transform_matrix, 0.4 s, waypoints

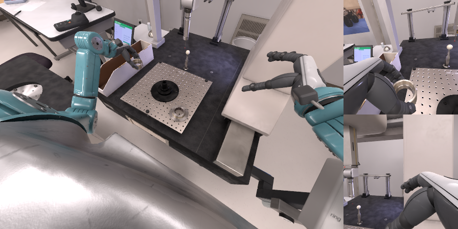R 515 -37 327, 40 70 -58, 90 -18 40, 96, tips 15 -12 123, 21 106 124, 4 106 125. L 519 470 169, 31 -40 -87, -82 -58 -3, 50, tips 15 -13 124, 22 -77 126, 4 -78 125. Camera 158 35 547, 43 26 -86, 52 -85 0
right matrix: -0.175 0.898 0.403 0.515 0.686 -0.182 0.704 -0.037 0.706 0.400 -0.584 0.327; gripper: 0.096; thumb: 0.015 -0.012 0.123; index: 0.021 0.106 0.124; middle: 0.004 0.106 0.125
left matrix: 0.487 -0.817 0.308 0.519 -0.715 -0.576 -0.396 0.470 0.501 -0.028 -0.865 0.169; gripper: 0.050; thumb: 0.015 -0.013 0.124; index: 0.022 -0.077 0.126; middle: 0.004 -0.078 0.125

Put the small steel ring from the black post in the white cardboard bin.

right matrix: -0.175 0.898 0.403 0.515 0.686 -0.182 0.704 -0.038 0.706 0.400 -0.585 0.327
left matrix: 0.184 -0.979 0.088 0.488 -0.957 -0.199 -0.210 0.575 0.223 -0.046 -0.974 0.174; gripper: 0.035; thumb: 0.017 -0.033 0.121; index: 0.021 -0.063 0.123; middle: 0.004 -0.071 0.124
